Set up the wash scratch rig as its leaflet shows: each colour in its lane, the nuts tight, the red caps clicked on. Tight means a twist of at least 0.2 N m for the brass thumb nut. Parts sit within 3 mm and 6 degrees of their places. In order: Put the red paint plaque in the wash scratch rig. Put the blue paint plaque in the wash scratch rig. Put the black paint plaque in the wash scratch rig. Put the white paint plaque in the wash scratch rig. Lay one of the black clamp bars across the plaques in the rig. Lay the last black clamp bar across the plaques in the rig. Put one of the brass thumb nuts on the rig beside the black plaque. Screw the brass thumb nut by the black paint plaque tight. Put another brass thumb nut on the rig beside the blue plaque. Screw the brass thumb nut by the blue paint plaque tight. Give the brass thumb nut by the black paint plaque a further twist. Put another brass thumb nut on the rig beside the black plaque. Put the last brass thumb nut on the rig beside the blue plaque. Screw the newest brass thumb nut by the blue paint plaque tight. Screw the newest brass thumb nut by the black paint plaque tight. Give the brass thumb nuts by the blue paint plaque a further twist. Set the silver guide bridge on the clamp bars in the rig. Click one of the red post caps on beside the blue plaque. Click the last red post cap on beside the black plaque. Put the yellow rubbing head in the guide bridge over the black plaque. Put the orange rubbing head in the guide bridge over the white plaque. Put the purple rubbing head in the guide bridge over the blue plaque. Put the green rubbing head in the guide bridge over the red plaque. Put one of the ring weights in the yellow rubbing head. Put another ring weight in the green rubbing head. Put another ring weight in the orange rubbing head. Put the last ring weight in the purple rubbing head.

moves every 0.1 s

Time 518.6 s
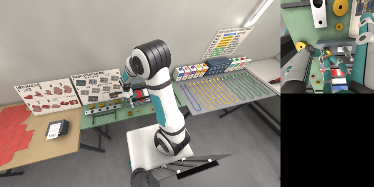C555 R474689367499600500570500571015t500484642i609465632m509513643r491512643l389464631e511546315 E486554

Rm505507504
R501500500
R500502499500500499500m501501500r499501501
R500504499
R500504499
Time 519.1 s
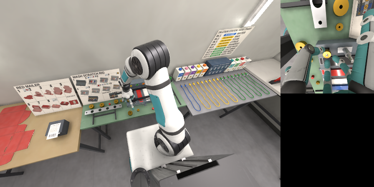C555 R473690367501600500570500571032t500476647i613463629m514519647r486520647l388464630e510547315 E486554

R501503499
R501502499
R502502499
hold
R501501499
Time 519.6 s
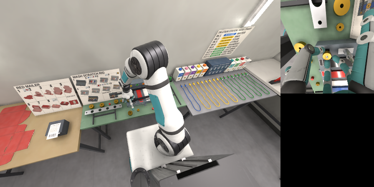C555 R473691367500600500570500571032t500476647i613463629m514520647r486520647l388464630e509548316 E486554

R501500499
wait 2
Rt500502500m499498500r501498500
Rt500505500m497496500r503496500
Rt500505500r503496500
Rt500505500m497496500r503496500
